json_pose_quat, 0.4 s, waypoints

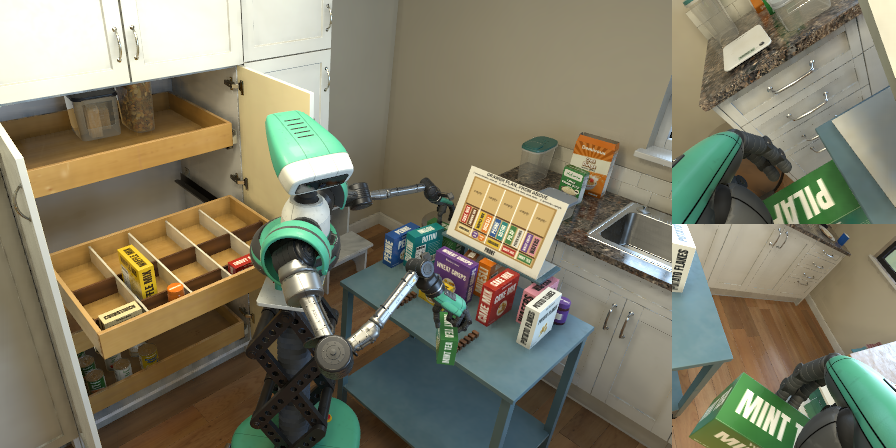R 462 -203 1123, 0 -1 -100, 100 0 0, 43, tips 15 18 124, 23 76 125, 6 76 125, -10 43 56, -22 42 51. L 505 694 962, 12 -8 -99, -63 -78 -1, 62, tips 15 -8 124, 24 -85 125, 6 -85 125, -10 -40 66, -22 -39 60. Base. Camera 270 -1449 2153, -10 86 -50, 99 14 4
{"right": {"position": [0.462, -0.203, 1.123], "rotation": [0.004, 0.708, 0.706, -0.003], "gripper": 0.043, "thumb": [0.015, 0.018, 0.124], "index": [0.023, 0.076, 0.125], "middle": [0.006, 0.076, 0.125], "ring": [-0.010, 0.043, 0.056], "little": [-0.022, 0.042, 0.051]}, "left": {"position": [0.505, 0.694, 0.962], "rotation": [0.017, 0.940, -0.333, 0.067], "gripper": 0.062, "thumb": [0.015, -0.008, 0.124], "index": [0.024, -0.085, 0.125], "middle": [0.006, -0.085, 0.125], "ring": [-0.010, -0.040, 0.066], "little": [-0.022, -0.039, 0.060]}, "base": [0.000, 0.000, 0.000]}

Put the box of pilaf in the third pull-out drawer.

{"right": {"rotation": [0.007, 0.704, 0.710, -0.003], "gripper": 0.029, "thumb": [0.019, 0.060, 0.109], "index": [0.022, 0.053, 0.119], "middle": [0.005, 0.055, 0.118], "ring": [-0.011, 0.043, 0.056]}, "left": {"position": [0.505, 0.694, 0.935], "rotation": [0.016, 0.941, -0.331, 0.066], "ring": [-0.010, -0.041, 0.066], "little": [-0.021, -0.039, 0.060]}, "base": [0.000, 0.000, -0.001]}
